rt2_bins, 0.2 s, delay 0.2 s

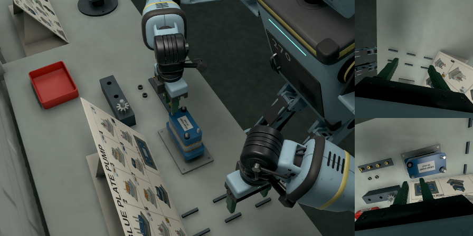R 500 -28 177, 0 -1 -100, -1 100 -1, 30. L 473 324 197, 0 0 -100, 100 1 0, 78. Base. Camera 775 598 992, -26 -55 -79, -90 44 -1

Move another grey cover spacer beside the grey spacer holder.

0 127 149 121 128 128 128 186 128 128 128 128 128 128 74 128 128 128
